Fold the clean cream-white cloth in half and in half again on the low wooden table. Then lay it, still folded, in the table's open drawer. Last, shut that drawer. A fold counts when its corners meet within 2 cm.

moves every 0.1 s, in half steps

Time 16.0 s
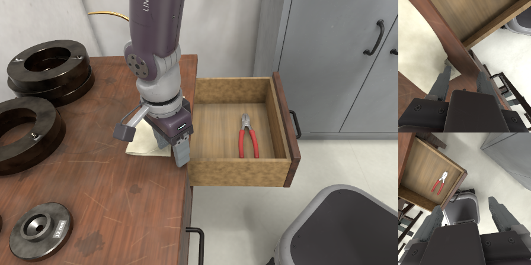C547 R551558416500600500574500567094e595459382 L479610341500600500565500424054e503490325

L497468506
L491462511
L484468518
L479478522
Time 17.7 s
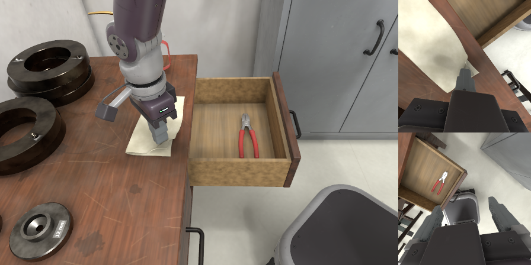C547 R551558416500600500574500567094e595459382 L472608348500600500560500420000e503492328

L502522498
L502520498
L504516496
L504508498
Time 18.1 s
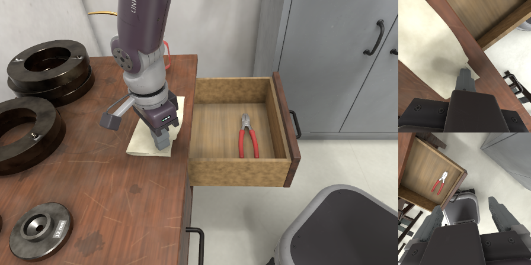C547 R551558416500600500574500567094e595459382 L472612348500600500560500420000e502495328

L502498500
L502478498
L502458500500496500510
L499452508500478500508
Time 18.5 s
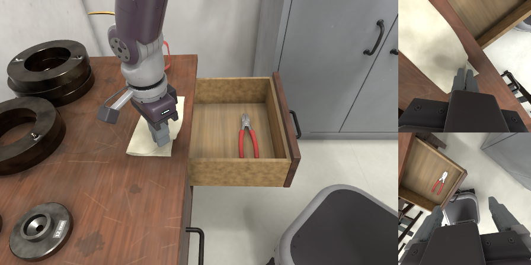C547 R551558416500600500574500567094e595459382 L472607348500600500563500422010e503492327

L498460516500454500508
L498472518500432500500
L498480520500418500509
L498484522500410500500
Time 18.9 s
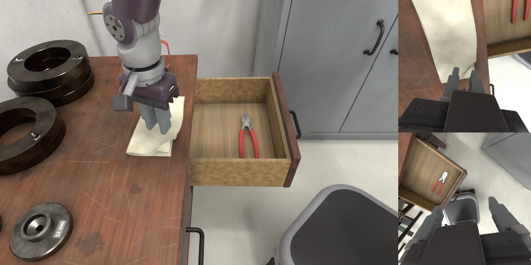C547 R551558416500600500574500567094e595459382 L471602353500600500593500464023e505488328

L497486524500410500510
L497486524500408500500
L499486524500408500509
L497486524500408500500
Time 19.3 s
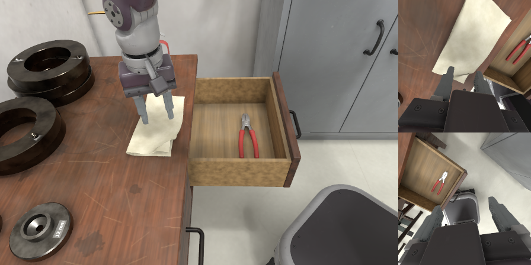C547 R551558416500600500574500567094e595459382 L471599358500600500595500531042e506488330

L497486524500408500509
L497486524500410500500
L497486524500410500508
L498486522500416500500
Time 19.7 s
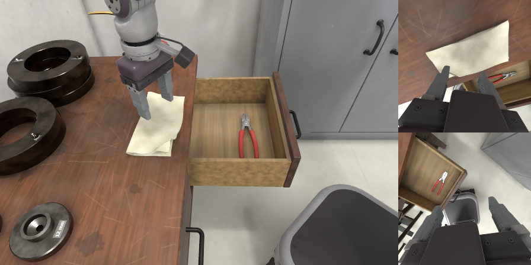C547 R551558416500600500574500567094e595459382 L470596363500600500555500584059e507489332

L498488520500424500504
L500490516500436500500
L501492512500452500500
L501494506500474500500
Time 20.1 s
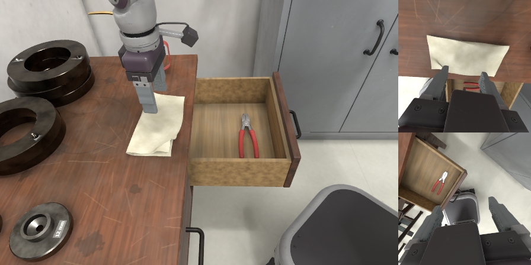C547 R551558416500600500574500567094e595459382 L470595366500600500515500599063e507489334

hold
hold
L498516498
L496536498
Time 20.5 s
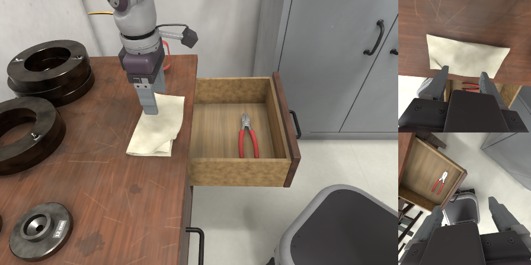C547 R551558416500600500574500567094e595459382 L469597366500600500514500599063e507490334

L496550498500500502500
L496556498
L498552498
L498544498
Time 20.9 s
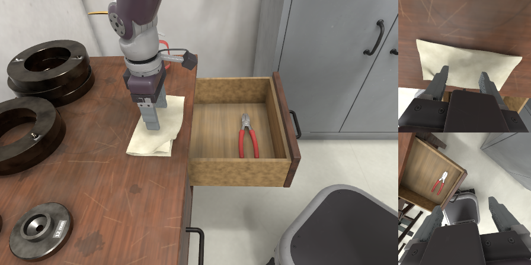C547 R551558416500600500574500567094e595459382 L468609366500600500514500599063e505499336

L500534498
L502524498
hold
L502502498
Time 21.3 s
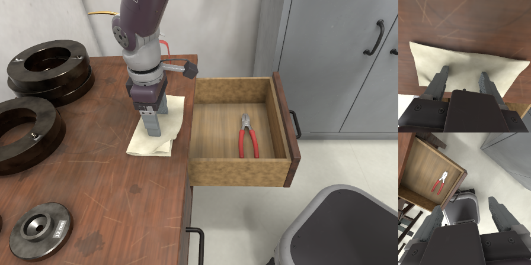C547 R551558416500600500574500567094e595459382 L468613366499600500514500599063e504503336

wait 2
L502502500500500500490
L502504500500500500490
L502502498500500500490
L502502498500500500490
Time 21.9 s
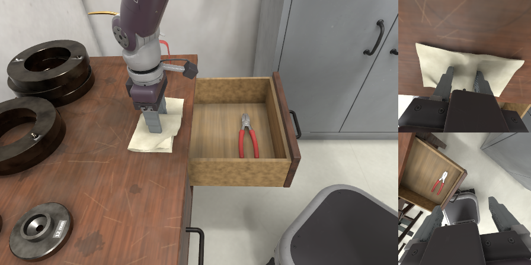C547 R551558416500600500574500567094e595459382 L468613366499600501514500599044e504503336

L502502498498500500490
L502504498498500500490
L502504498500500500490
L502502498500500500490
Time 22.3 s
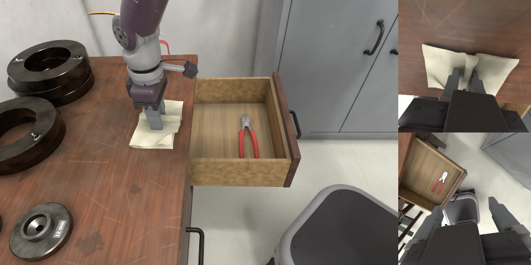C547 R551558416500600500574500567094e595459382 L468613366499600500514500599024e504504336

L502502498500500500490
L502502498500500500490
L502502498500500500493
L502502498500500500493
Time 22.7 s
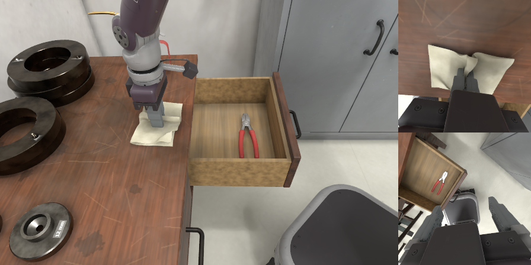C547 R551558416500600500574500567094e595459382 L468613366499600500514500599007e504503336

L502504498
hold
L502502498
hold
hold
hold
hold
L502504498
hold
hold
L502502498
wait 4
L502504498
hold
L502502498
hold
hold
hold
L502504498
hold
L502502498
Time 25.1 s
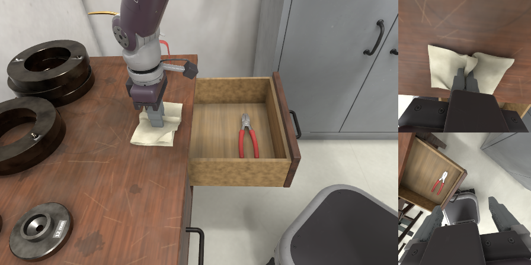C547 R551558416500600500574500567094e595459382 L468613366499600500514500599007e504503336

hold
hold
hold
L502504498
hold
L502502498
hold
hold
hold
L502504498
hold
L502502498
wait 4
L500472498500514500500
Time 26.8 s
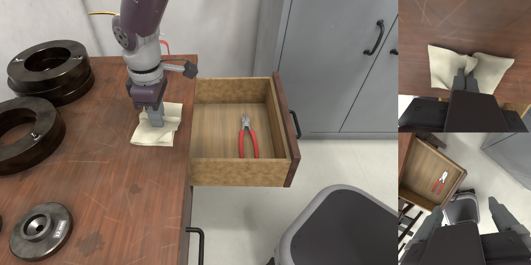C547 R551558416500600500574500567094e595459382 L468613366499600501514500599007e504503336

L498438498498528498500
L496418502498536498495
L496418504498542500500
L494442503495548508500
